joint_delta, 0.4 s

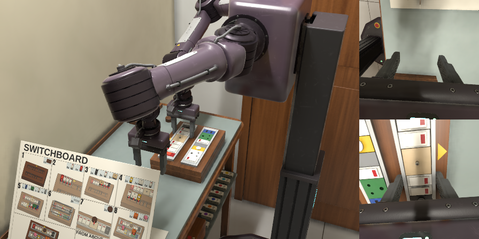R joints 73 26 -112 106 -65 -23 77, 335 -75 83, 0 0 -100, 100 1 0, 59. L joints 97 71 -124 134 -68 -17 -120, 294 260 180, 0 0 -100, 100 2 0, 70. Torso joints 847. Base. Camera -171 1081 935, 35 -77 -53, -91 -40 -1

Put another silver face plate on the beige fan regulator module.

R493498497487509500488490 L500498501498500502500500
